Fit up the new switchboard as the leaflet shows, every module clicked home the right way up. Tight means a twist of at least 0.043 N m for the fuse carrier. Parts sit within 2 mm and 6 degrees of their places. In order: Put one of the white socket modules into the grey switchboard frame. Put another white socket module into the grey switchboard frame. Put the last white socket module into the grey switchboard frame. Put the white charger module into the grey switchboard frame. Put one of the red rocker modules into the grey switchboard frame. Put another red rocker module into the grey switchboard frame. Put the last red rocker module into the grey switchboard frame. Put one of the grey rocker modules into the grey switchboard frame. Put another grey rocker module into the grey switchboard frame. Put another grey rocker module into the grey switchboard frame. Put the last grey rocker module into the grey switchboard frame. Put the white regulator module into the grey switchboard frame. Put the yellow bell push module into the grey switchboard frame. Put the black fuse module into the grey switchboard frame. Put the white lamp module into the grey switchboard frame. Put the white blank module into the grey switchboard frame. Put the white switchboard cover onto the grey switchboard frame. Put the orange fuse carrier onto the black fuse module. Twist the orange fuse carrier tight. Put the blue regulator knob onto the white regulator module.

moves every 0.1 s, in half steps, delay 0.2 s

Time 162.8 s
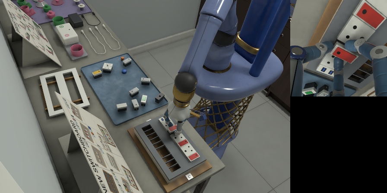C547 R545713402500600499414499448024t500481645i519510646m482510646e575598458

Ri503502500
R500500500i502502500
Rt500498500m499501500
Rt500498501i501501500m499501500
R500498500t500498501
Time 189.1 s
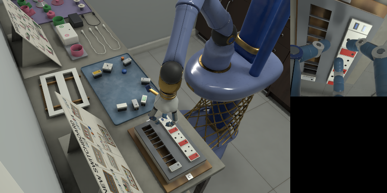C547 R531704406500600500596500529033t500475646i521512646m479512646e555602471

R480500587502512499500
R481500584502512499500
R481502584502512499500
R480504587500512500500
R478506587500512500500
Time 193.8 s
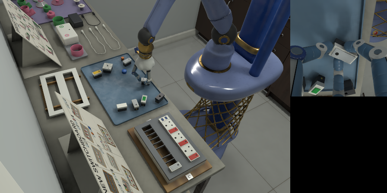C547 R514723480500600500600500493022t500481645i516509646m482510646e557595504

R500468500
R500454500500502500500
R500446496500504500500
R506452478500516500500
R509464459500528500500
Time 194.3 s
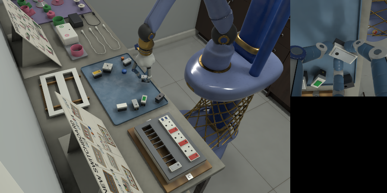C547 R514717480500600500600500492022t500481646i516509646m482510646e561592504

R510474450499532498500
R510482450499532498500
R510486452498532501500
R510488452498534501500
R511488450500534500500
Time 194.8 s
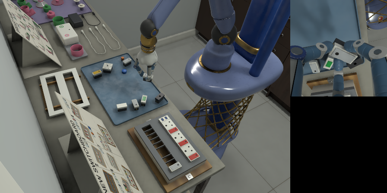C547 R516707470500600500595500468022t500481646i516509646m482510646e568589499

R511490450500534500500
R512494452498534501500
R510496452497532499500
R510494450497532499500
R511494450500534500500
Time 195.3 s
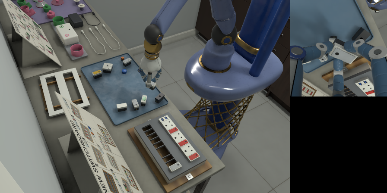C547 R519705456499600500579501439022t500481646i516509646m482510646e569589493

R511496450500534500500
R511498448498532501500
R510498450498532501500
R510496452500534500500
R511498454500534500500
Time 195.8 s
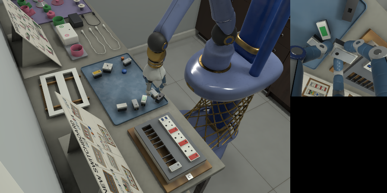C547 R522703442499600500556500417022t500481645i516509646m482509645e568590487

R511498454498532501500
R510498452498532501500
R510500452500534500500
R510500450500534500500
R512498452498532501500
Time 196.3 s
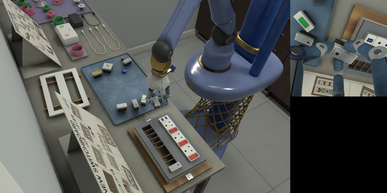C547 R525703428498600500527500404022t500481645i516509646m482509645e567592480

R513500453498532501500t500505498i491496496m508497497
R512502452500534500500
R510502450501534502500
R510500452499532503500
R512500452498532501500
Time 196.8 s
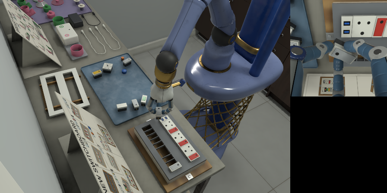C547 R528703415498600501494501400022t500481645i516509646m482510646e566595471

R512500452500534500500
R512500452500534500500
R512500452498532501500
R512502452498532501500
R510504452500534500500
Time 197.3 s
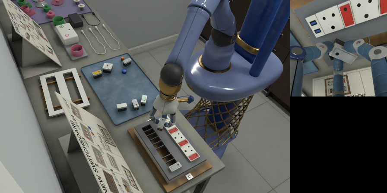C547 R531703401498600502462501407022t500482645i516509646m482510646e566600461

R510504452500534500500
R510504450501532502500
R511504448501532502500i490497495
R511508450498532501500
R512510452498532501500
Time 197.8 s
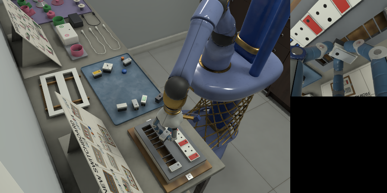C547 R534704387498600503435502424022t500482645i516509646m482510646e567606451

R511510454500532500500
R509510459500528500500
R507512469498522501500
R503514481498512501500
R501516493
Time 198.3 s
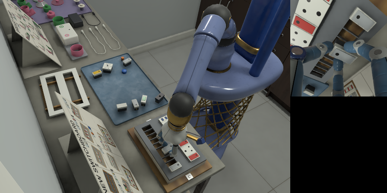C547 R537707374500600504415502448022t500482645i515510646m482510646e569615441

R500512500i491496496m510497496
hold
R500498500
hold
hold
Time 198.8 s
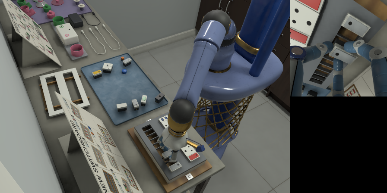C547 R537710371500600504412501452022t500482645i516510646m482510646e569618438

R501500502
R503502501
R503504501
R502506499
R500504500
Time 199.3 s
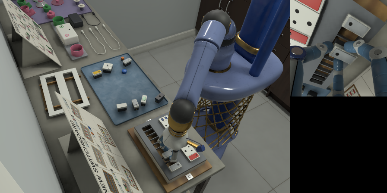C547 R537710371500600504412501452022t500482645i516510646m482510646e569617438

R500504500
R501506502
R501508502
R501508502
R500506500
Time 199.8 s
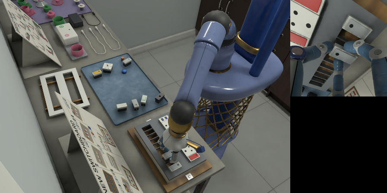C547 R538712371499600504412501452022t500482645i516510646m482510646e569618438

R500506500502500499500
R501506502
R501508502
R501508502
R500498500
